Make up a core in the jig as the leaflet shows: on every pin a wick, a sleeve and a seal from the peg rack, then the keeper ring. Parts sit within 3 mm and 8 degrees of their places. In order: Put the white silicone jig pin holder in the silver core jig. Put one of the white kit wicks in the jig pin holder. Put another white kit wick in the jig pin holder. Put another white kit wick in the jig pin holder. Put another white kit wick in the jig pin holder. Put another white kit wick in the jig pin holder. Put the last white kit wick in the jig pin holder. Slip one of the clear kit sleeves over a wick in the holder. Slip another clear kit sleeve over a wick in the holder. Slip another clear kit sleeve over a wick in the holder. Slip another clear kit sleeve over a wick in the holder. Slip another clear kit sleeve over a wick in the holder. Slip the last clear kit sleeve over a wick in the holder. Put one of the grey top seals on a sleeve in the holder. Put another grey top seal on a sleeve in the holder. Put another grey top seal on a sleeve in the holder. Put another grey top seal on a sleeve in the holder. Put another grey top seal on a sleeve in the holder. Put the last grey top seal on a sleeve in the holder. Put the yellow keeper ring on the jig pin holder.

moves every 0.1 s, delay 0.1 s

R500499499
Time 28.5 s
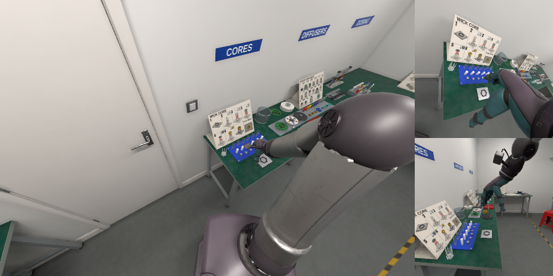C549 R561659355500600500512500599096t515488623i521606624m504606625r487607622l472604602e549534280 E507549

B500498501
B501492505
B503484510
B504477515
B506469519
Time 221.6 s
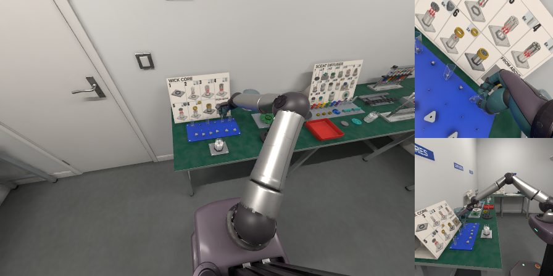C552 R527667430500600499465501593011t515531625i524556626m506557625r490540564l479539558e563570333 E491552

R500495499r500500497
R500491498
R501486498t500505499i499496499r500501498l500501498
R501482498500499500500
R500478495500497500500
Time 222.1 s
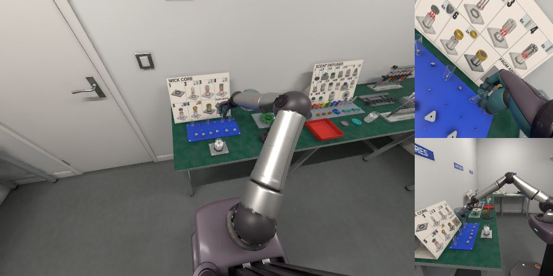C552 R527663429500600499464501593009t515531624i525555626m506556626r490541561l478540555e563568331 E491552

R498476490500495500500
R495474481500494500500
R493473472500493499500
R490472463500493499500
R488473456500493499500
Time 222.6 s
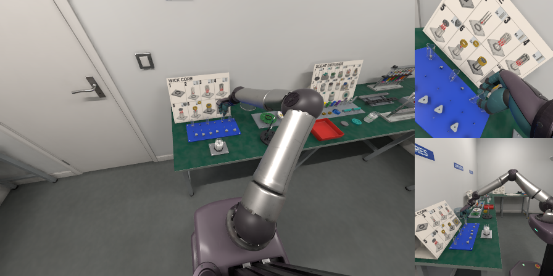C552 R525653422501600500457501590009t515531625i525555626m506556626r490541561l478540555e566561324 E491552

R487475451500493500500
R487478449499493500500
R488482449499493500500
R487486450499493500500
R488491452499493499500
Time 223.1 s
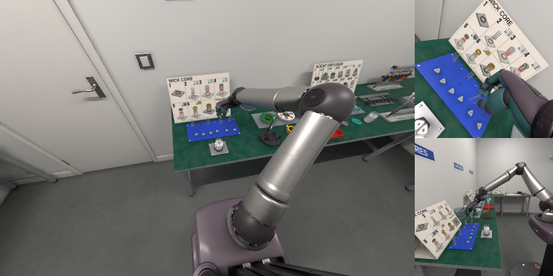C552 R520645403501600500449501586009t515531625i525555626m506556626r490541561l478540555e567549310 E491552

R488495454499493499500e506486474
R488498455499493500500e506488476
R489499456499493500500e506490476
R489500457500493500500
R490500459500493500500
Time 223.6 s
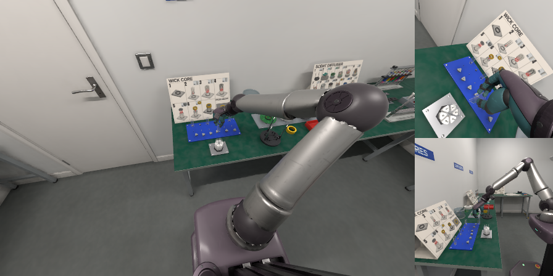C552 R515644385502600500441502581009t515531625i525555626m506556626r490541561l478540555e569544300 E491552

R491501462500493500500
R493501466499493499500
R495501473499494499500
R497501481
R499501488500497500500
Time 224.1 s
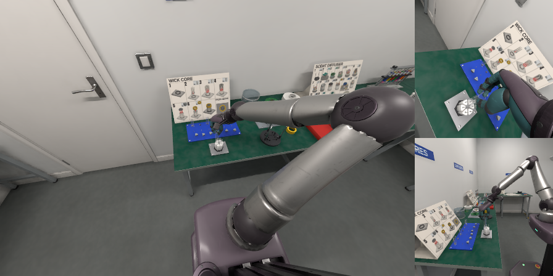C552 R512644373503600499434503575009t515531625i525555626m506556626r490541561l478540555e570542293 E491552

hold
hold
R500500498
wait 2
Rt501506499
hold
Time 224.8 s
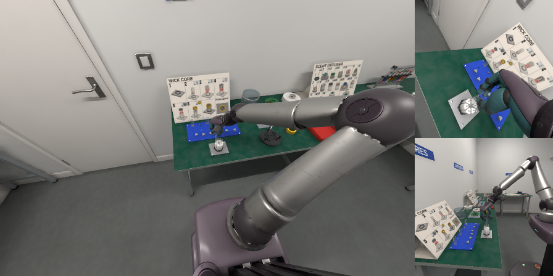C552 R512645372503600500433502574009t515531625i525555626m506556626r490541561l478540555e571542293 E491552

hold
R501501499500501501500
R502503499500503502500
R503505499500504502500
R502506499
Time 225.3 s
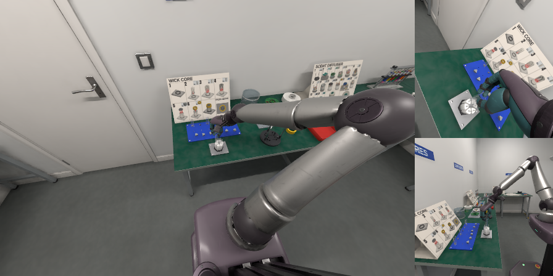C552 R512645372502600499434502575009t515531625i525555626m506556626r490541561l478540555e571542293 E491552

R501506500
R500507500
R500507500
R500507500
R500507499
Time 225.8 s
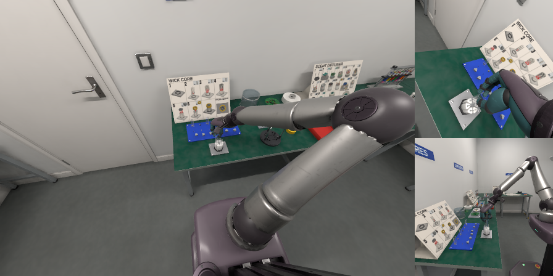C552 R513648372501600499436501577009t515531625i525555626m506556626r490541561l478540555e570542295 E491552

R500507499
R500506498
R500505499
R501504499
R501503499
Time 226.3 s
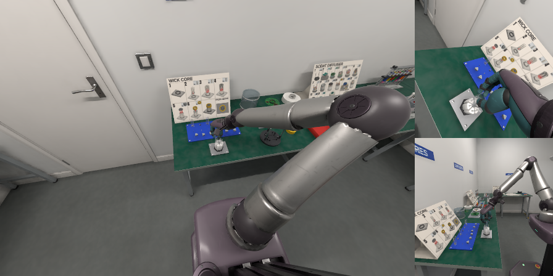C552 R512651372501600499436501577009t515531625i525555626m506556626r490541561l478540555e570543296 E491552

hold
R500500498
R500500498
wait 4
R500500499
R500501499
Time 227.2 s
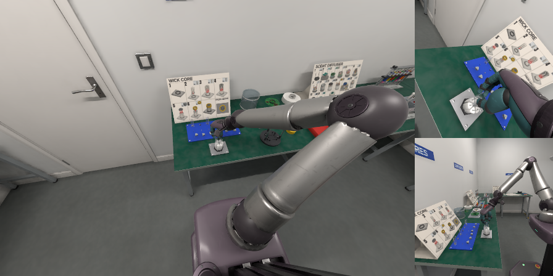C552 R513652372501600499436501577009t515531625i525555626m506556626r490541561l478540555e570543297 E491552

R500502499
R500502499
R500502499
R500503499
R500504499
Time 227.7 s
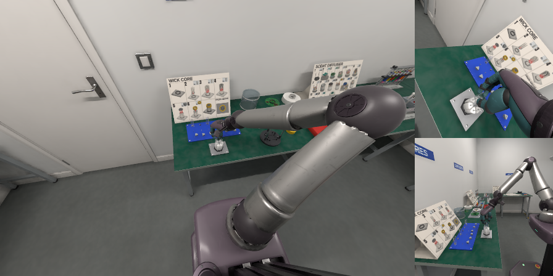C552 R512653372501600499436501577009t515531625i525555626m506556626r490541561l478540555e570543297 E491552

R501506499
R501506499
R500505499
R500505499
R501505499t501507498m500498500
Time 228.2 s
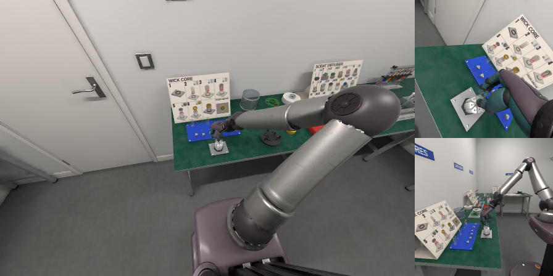C552 R512655372501600499436501577009t515531625i525555626m506556626r490541561l478540555e570544299 E491552

R501505500
hold
hold
hold
hold
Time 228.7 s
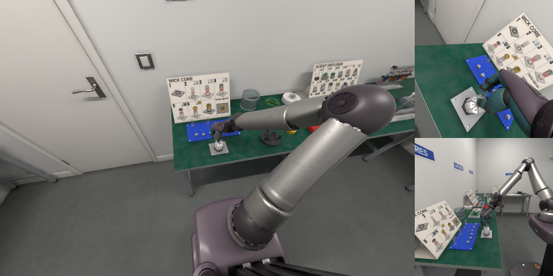C552 R513657372501600499436501577009t515532625i525555626m506556626r490541561l478540555e570545300 E491552

Rt501505499
Rt500502500i499499500m500499500
Rt500499500i500501500m500501500
Rt500497500i500503500m500503500
Rt500495500i500505500m500505500
Rt500489500i501515500m500515499r500500502l500500502
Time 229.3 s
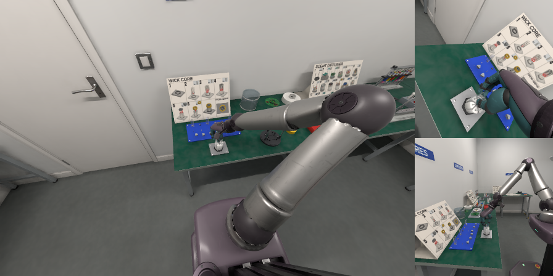C552 R513657372501600499436501577015t515529625i525559626m506559626r490541561l478540555e570545300 E491552

Rt500493499i499512499m500512499l501499503
Rt500498499i499507499m500507499
Rt500502500r500500502l500499502
Rm500499500r500500502l500500502
hold
Rr500499501
Rr500499501
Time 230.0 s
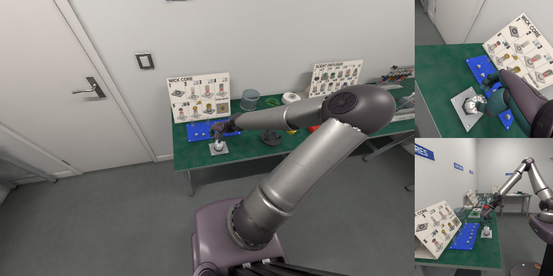C552 R513657372501600499436501577031t515524625i524570625m506569625r490540565l479539559e570545300 E491552

R501498499
R501496499
R501495499
hold
hold
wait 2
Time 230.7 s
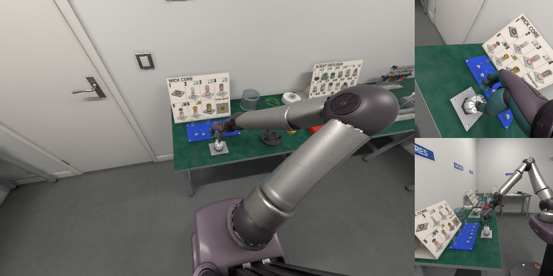C552 R513655372501600499436501577031t515524625i524570625m506569625r490540566l479539559e570544299 E491552

R504499508t500499500i500501500m500501500
R508499518500501501500
R514498530500504501500
R518497539500509500500
R520497544500514500500
R521497545500517500500
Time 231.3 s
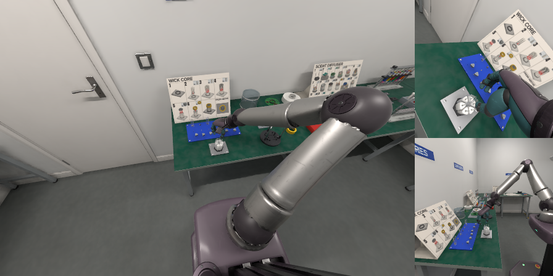C552 R517655382501600499440501580033t515523625i524571625m506570625r490540566l479539559e571547304 E491552

R521497545501519500500
R522498546501520500500
R521498547501521500500
R521499550501521499500
R523500555501521499500
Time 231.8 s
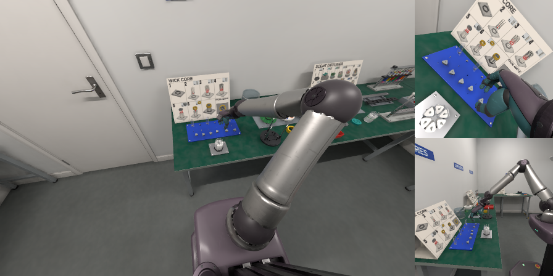C552 R526655400500600499463501593033t515523625i524571625m506570625r490540566l479539559e561548312 E491552

R526502559501521499500
R527504560501521500500
R525507558501521500500
R522508550501519499500
R518510540501517499500
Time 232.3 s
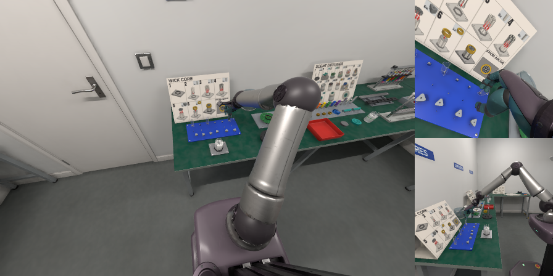C552 R536656423499600499491501600033t515523625i524571625m506570625r490540566l479539559e551555325 E491552

R513513526501512499500e486519521
R509517515e493516516
R506519506
R503519502
R501515500
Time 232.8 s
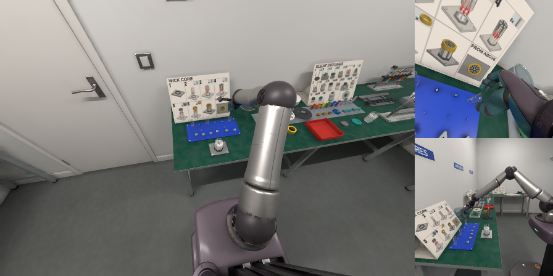C552 R540663432500600499504501600033t515523625i524571625m506570625r490540566l479539559e548561332 E491552

R501511499
R500506499
hold
hold
hold
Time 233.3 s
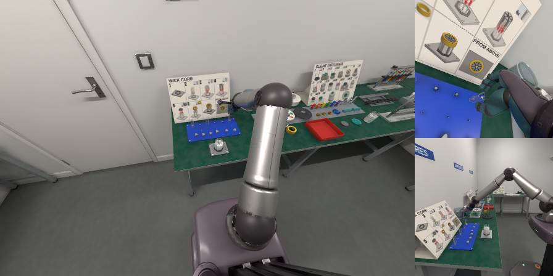C552 R540666432500600500504500600033t515523625i524571625m506570625r490540566l479539559e547563333 E491552

hold
Rt500506500i500495500m500495500
hold
Rt500506500i500495500m500495500
Rt500505500i500495500m500495500
Rt500505500i500495500m500495500
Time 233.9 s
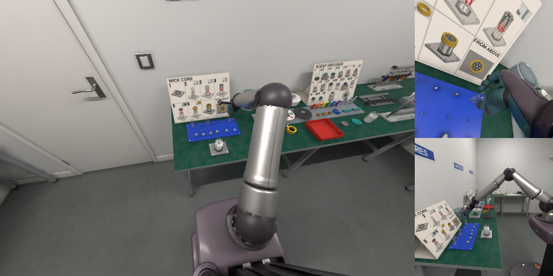C552 R540667432500600500504500600020t515530625i524565625m506564625r490540566l479539559e547563333 E491552

Rt500505500i500495500m500495500
Rt500505500i500495500m500494500
Rt499501500i500495500m500494500
Rt500504499i499499500m500499499
Rt500506498i499499499m500499499r500500498l500500498
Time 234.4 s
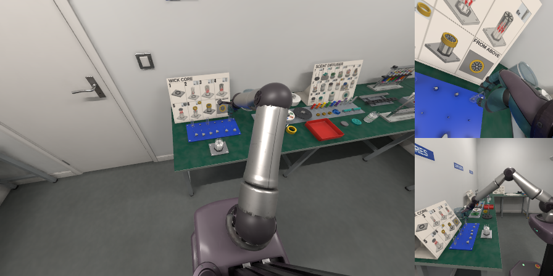C552 R540666432500600500504500600011t515532625i524559626m506558626r490540566l479539559e547563333 E491552

Rt500509498i499498499m500498499r500500497
Ri500496499m500496499l500500497
Rr500501498
hold
Rr500501498l500501499
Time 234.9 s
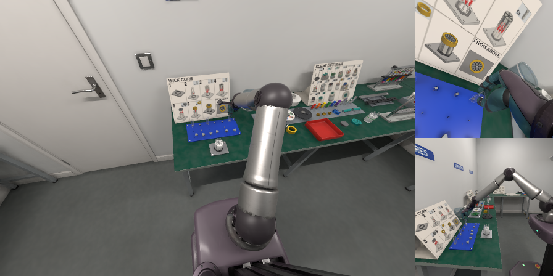C552 R540667432500600500504500600010t515535625i524559626m507559626r490541561l478540556e547563333 E491552

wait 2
R500497499
R500493499
R500489499
R500486499500499500500
R500484497500493500500
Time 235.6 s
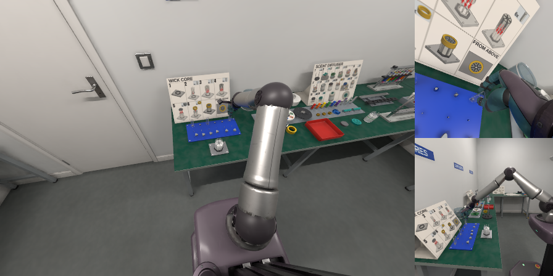C552 R540664432500600500504500600010t515535625i524559626m507559626r490541561l478540555e548562332 E491552

R499482495500486501500
R499481489500479501500
R497479484500476501500t501506498
R496478478501474501500
R493476473501473501500
